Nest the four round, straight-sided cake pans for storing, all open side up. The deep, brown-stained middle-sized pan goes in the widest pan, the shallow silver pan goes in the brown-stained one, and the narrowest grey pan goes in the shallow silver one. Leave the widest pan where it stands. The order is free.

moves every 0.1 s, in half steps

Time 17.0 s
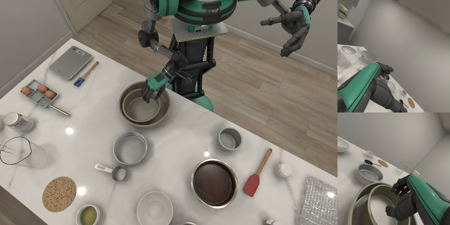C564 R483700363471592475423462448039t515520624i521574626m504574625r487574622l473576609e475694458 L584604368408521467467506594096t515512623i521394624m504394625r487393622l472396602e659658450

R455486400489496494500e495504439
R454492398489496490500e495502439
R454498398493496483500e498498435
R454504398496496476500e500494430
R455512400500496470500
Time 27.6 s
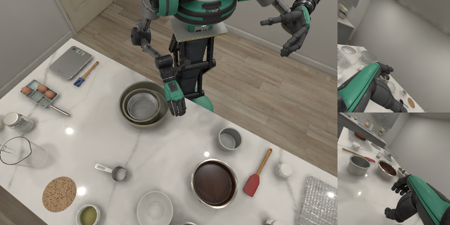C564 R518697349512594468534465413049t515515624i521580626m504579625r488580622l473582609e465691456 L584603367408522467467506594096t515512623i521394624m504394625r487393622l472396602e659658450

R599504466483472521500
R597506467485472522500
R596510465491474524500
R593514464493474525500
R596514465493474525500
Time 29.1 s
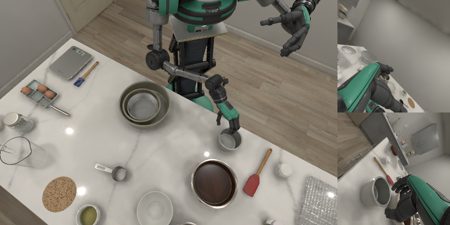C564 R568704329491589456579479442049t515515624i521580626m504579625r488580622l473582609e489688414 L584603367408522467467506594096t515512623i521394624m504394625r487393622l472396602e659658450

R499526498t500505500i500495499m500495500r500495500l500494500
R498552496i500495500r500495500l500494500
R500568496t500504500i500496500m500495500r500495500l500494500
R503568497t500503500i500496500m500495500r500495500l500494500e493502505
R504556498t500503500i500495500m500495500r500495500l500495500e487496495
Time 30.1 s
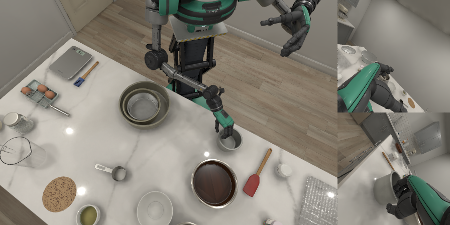C564 R568722328491589456579479442024t515526624i521566625m504564625r488565622l473565609e488688415 L584603367408522467467506594096t515512623i521394624m504394625r487393622l472396602e659658450

Rt500504500i500495500m500495500r500495500l500495500
Rt500505500i500495500m500495500r500495500l500495500
Rt500505500i500495500m500495500r500495500l500495500
Rt500505500i500495500m500495500r500495500l500495500
Rt500505500i500495500m500495500r500499500l500495500
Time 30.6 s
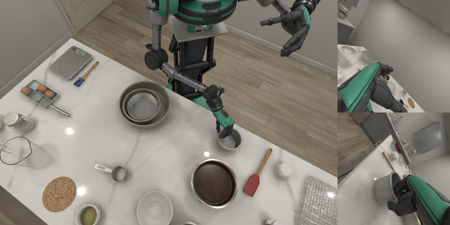C564 R569722328491589456579479442008t515533624i521558625m504556625r488557622l473557609e488688415 L584603367408522467467506594096t515512623i521394624m504394625r487393622l472396602e659658450

Rt500505500i500495500m500495500l500496500
Rt500505500i500495500m500495500l500497500
Rt500502500i500498500m500500499r500499500l500497500
Rt501515494i500493497m500497498r500497499l500497500
Rt504530485i499486492m500493495r500495498
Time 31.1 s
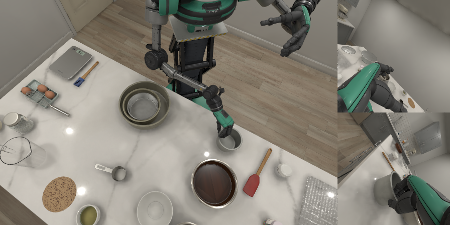C564 R568722328491589456579479442001t515537624i521553625m504553625r488558622l473552609e488688415 L584603367408522467467506594096t515512623i521394624m504394625r487393622l472396602e659658450

Rt505538478i499481489m501489494r501494497
Rt505535480i499480490
Rt504534481i499478489m501489494l500499500
hold
R500494500r500497499
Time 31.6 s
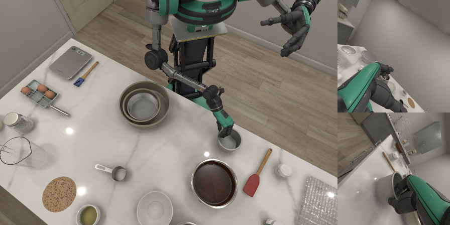C564 R568722328491589456579480442000t518541623i521553625m507552624r488555621l473550609e488688415 L584603367408522467467506594096t515512623i521394624m504394625r487393622l472396602e659658450

R500472500
R498444501
R498416501
R496400502
R487392506500498500500
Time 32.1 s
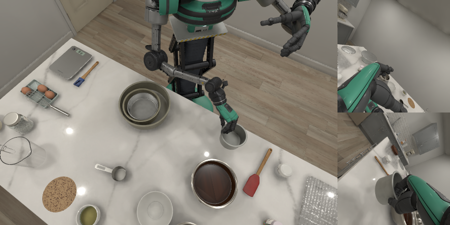C564 R568707328491589456579479442000t518541623i521553625m507552624r488555621l473550609e487686412 L584603367408522467467506594096t515512623i521394624m504394625r487393622l472396602e659658450

R469402513
R438436522500494500500
R409472532500492500500
R393496539500490500500t501533481m498488494
R389502541500490500500
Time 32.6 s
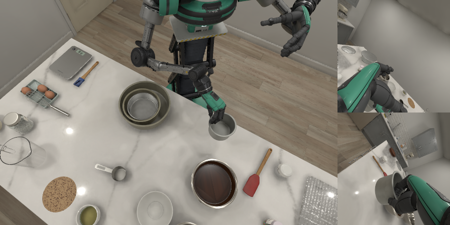C564 R549692336495589455583479448000t518541623i521553625m509552624r488555621l473550609e471684414 L584604367408521467467506594096t515512623i521394624m504394625r487393622l472396602e659658450

R389504541503490501500
R391504540503492501500
R391504540502492499500
R391504540500490500500
R389504541500490500500e398418577
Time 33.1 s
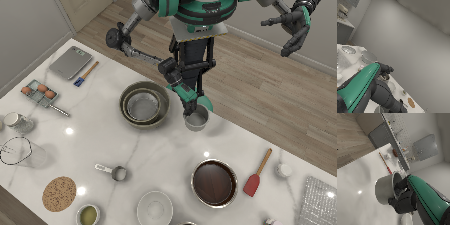C564 R521693346498589455587479455000t518540623i522553625m508551624r488555621l473550609e441672430 L584603367408521467467506594096t515512623i521394624m504394625r487393622l472396602e659658450

R391504540501492502500e416418582
R393502539501492502500e445442595
R393502539500492500500i498479489m497487493r500496499e471462604
R389502541500492500500e488474610
R388502539501492502500i498479489m499489493e500480600
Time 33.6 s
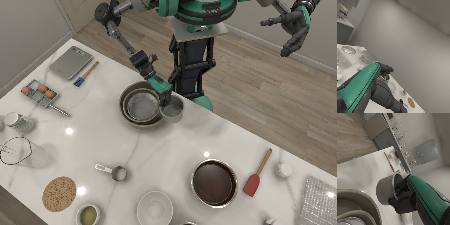C564 R497693355502589455590479462000t517541623i520553625m502550624r488554621l473550609e429659455 L584604367408522467467506594096t515512623i521394624m504394625r487393622l472396602e659658450

R388502537501492502500i499478489m503493496r501497499e515494590
R388504539501492502500e536522578
R390504538501490502500t500533481m498489494e537526567
R395504539501490502500e531518548
R406502534503492501500e530524530
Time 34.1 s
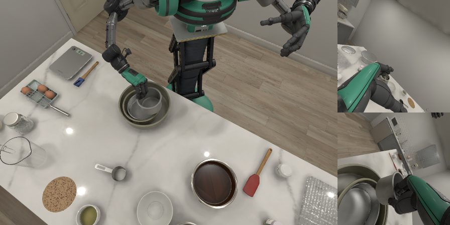C564 R468693366506589455594479471000t518541623i521553625m506551624r488554621l473550609e435662474 L584603367408522467467506594096t515512623i521394624m504394625r487393622l472396602e659658450

R423502529502494499500e525524518
R454502515e514514507
Re503502503
hold
hold
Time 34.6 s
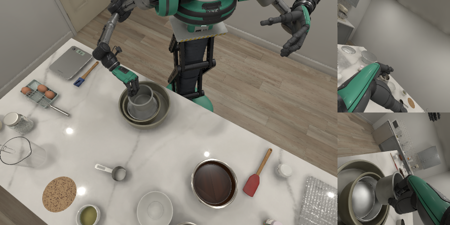C564 R460694369507589456594479473000t518541623i521553625m506551624r489554621l473550609e439665476 L584603367408522467467506594096t515512623i521394624m504394625r487393622l472396602e659658450

hold
Rt499533481
R498500501
hold
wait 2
R503516507502500506500
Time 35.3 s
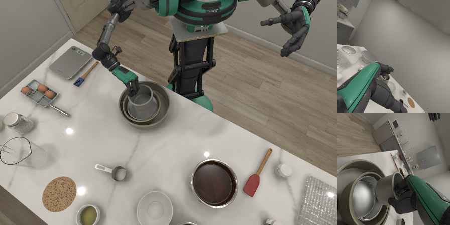C564 R460694369507589456594480473000t517541623i521553625m506551624r488554621l473550609e439665476 L584603367408522467467506594096t515512623i521394624m504394625r487393622l472396602e659658451

R506534513503500512500
R506556513503500512500
R504568509503500507500t498533482
R502572506
R501564502
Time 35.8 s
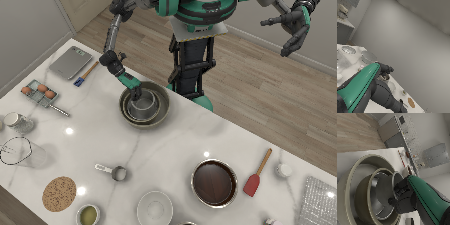C564 R461710371500591458595487473000t517540623i521553625m506551624r488554621l473550609e441666478 L584603367408522467467506594096t515512623i521394624m504394625r487393622l472396602e659658451

R500550500e504506500
R500536500
R501526502
R503520501
hold
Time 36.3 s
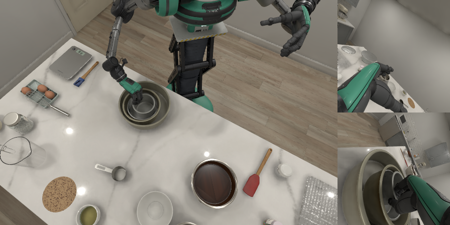C564 R461718371500591458595487473000t517540623i521553625m506551624r488554621l473550609e442668478 L584603367408522467467506594096t515512623i521394624m504394625r487393622l472396602e659658450

R500502500
hold
hold
R500502500501500502500t498518492i499489495m499495497r500498499
Rt499500500i500499500m500499500r500499500
R500502500500500500500t500499500i500501500m500501500r500501500l500501500
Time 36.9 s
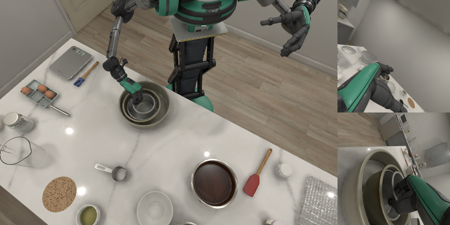C564 R461718371500591458595488473000t517539623i521553625m505551625r488554621l473550609e442668478 L584603367408522467467506594096t515512623i521394624m504394625r487393622l472396602e659658451

Rt500499500i500502500m501502500r500502500l500502500
Rt500499500i500502500m501502500r500503500l500503500
R498502501t500498500i500502500m501503500r500503500l500504500
Rt499491500i500509500m500510500r500509500l499512500
Rt499486500i500513500m499514500r500510500l499514500
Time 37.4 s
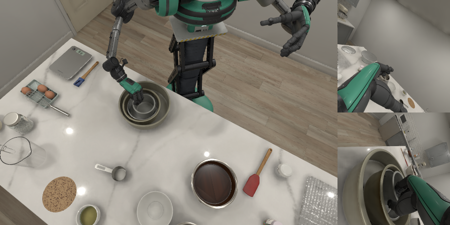C564 R461719371500591458595487473012t516533624i521560625m506559625r488561621l472559609e442668478 L584603367408522467467506594096t515512623i521394624m504394625r487393622l472396602e659658450

Rt499489501m498513501r499511501l500515500
Rt499494501
Rl500506500
Rr500501500
hold
hold
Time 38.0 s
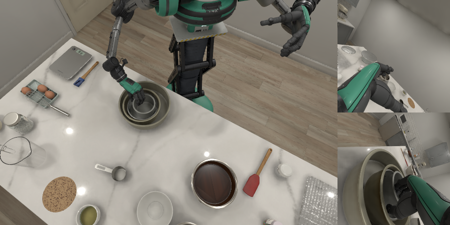C564 R461719371500591458595487473030t515524625i521569625m505569626r488570622l472572609e442668478 L584603367408522467467506594096t515512623i521394624m504394625r487393622l472396602e659658450

R500486500
R498460501
R494430501501500497500
R488406503502500495500
R479400507503498488500
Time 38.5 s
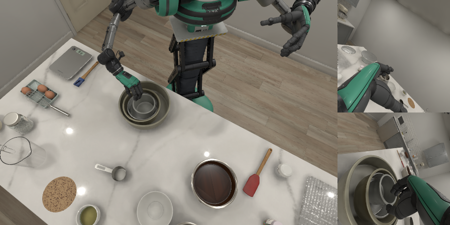C564 R459703372502591459595485473030t515524625i521569625m505569626r488570622l472572609e440665478 L584603367408522467467506594096t515512623i521394624m504394625r487393622l472396602e659658450

R464406511507496475500
R452420514509494466500
R448432516510494463500
R452444514509494466500
R459456511509494470500e482490477
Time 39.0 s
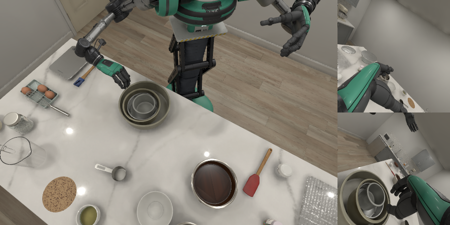C564 R449685376530589466589461475030t515524625i521569625m505569626r488570622l472572609e437664474 L584603367408522467467506594096t515512623i521394624m504394625r487393622l472396602e659658451

R473470507507496480500
hold
R498496501
R500500500
hold
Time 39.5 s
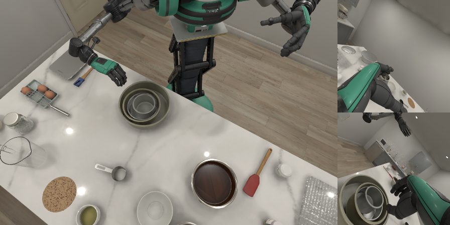C564 R447682377536588469586456475030t515524625i521569625m505569626r488570622l472572609e435663471 L584603367408522467467506594096t515512623i521394624m504394625r487393622l472396602e659658450

hold
hold
hold
hold
hold
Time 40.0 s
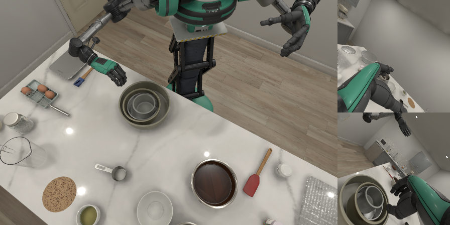C564 R446682377536588469586456475030t515524625i521569625m505569626r488570622l472572609e435663471 L584603367408522467467506594096t515512623i521394624m504394625r487393622l472396602e659658450

done
